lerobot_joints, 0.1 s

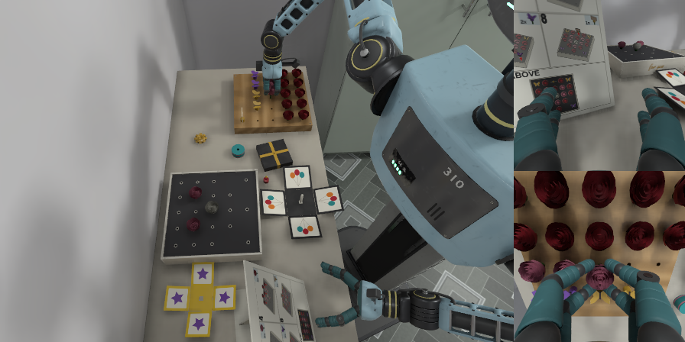R joints 45 121 -105 100 113 -35 -106, 115 -620 835, 0 -1 -100, 34 94 -1, 12, tips 18 -14 130, 19 15 131, -19 12 130, -19 -11 130. L joints -47 30 -30 117 -146 -14 -125, 274 63 816, 80 -54 -26, -56 -83 0, 112, tips 19 66 131, 19 -66 131, -19 -66 131, -19 66 131. Torso joints 731. Base. Camera 483 142 1642, -20 -49 -85, -92 39 -1
{"right_j1.pos": 45.2, "right_j2.pos": 120.9, "right_j3.pos": -104.6, "right_j4.pos": 99.5, "right_j5.pos": 112.7, "right_j6.pos": -35.4, "right_j7.pos": -106.3, "right_grip.pos": 11, "right_thumb_x.pos": 18.4, "right_thumb_y.pos": -13.6, "right_thumb_z.pos": 130.3, "right_index_x.pos": 18.6, "right_index_y.pos": 14.6, "right_index_z.pos": 130.5, "right_middle_x.pos": -18.6, "right_middle_y.pos": 11.6, "right_middle_z.pos": 129.8, "right_ring_x.pos": -18.6, "right_ring_y.pos": -11.0, "right_ring_z.pos": 130.2, "left_j1.pos": -46.6, "left_j2.pos": 30.3, "left_j3.pos": -29.8, "left_j4.pos": 117.0, "left_j5.pos": -146.0, "left_j6.pos": -14.1, "left_j7.pos": -124.5, "left_grip.pos": 100, "left_thumb_x.pos": 18.6, "left_thumb_y.pos": 66.1, "left_thumb_z.pos": 131.1, "left_index_x.pos": 18.6, "left_index_y.pos": -66.1, "left_index_z.pos": 131.0, "left_middle_x.pos": -18.6, "left_middle_y.pos": -66.1, "left_middle_z.pos": 131.1, "left_ring_x.pos": -18.6, "left_ring_y.pos": 66.1, "left_ring_z.pos": 131.0, "t1.pos": 730.8, "forward.pos": 0.0, "left.pos": 0.0, "turn_left.pos": 0.0}

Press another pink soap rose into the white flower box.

{"right_j1.pos": 44.5, "right_j2.pos": 126.5, "right_j3.pos": -100.0, "right_j4.pos": 103.5, "right_j5.pos": 112.8, "right_j6.pos": -39.8, "right_j7.pos": -106.3, "right_grip.pos": 0, "right_thumb_x.pos": 18.2, "right_thumb_y.pos": -7.7, "right_thumb_z.pos": 128.3, "right_index_x.pos": 18.6, "right_index_y.pos": 3.3, "right_index_z.pos": 126.4, "right_middle_x.pos": -18.6, "right_middle_y.pos": 3.1, "right_middle_z.pos": 126.1, "right_ring_x.pos": -18.6, "right_ring_y.pos": -1.1, "right_ring_z.pos": 126.2, "left_j1.pos": -46.6, "left_j2.pos": 30.4, "left_j3.pos": -29.7, "left_j4.pos": 117.0, "left_j5.pos": -146.0, "left_j6.pos": -14.1, "left_j7.pos": -124.5, "left_grip.pos": 100, "left_thumb_x.pos": 18.6, "left_thumb_y.pos": 66.1, "left_thumb_z.pos": 131.0, "left_index_x.pos": 18.6, "left_index_y.pos": -66.2, "left_index_z.pos": 131.0, "left_middle_x.pos": -18.6, "left_middle_y.pos": -66.2, "left_middle_z.pos": 131.0, "left_ring_x.pos": -18.6, "left_ring_y.pos": 66.2, "left_ring_z.pos": 131.0, "t1.pos": 730.8, "forward.pos": 0.1, "left.pos": 0.0, "turn_left.pos": 0.0}
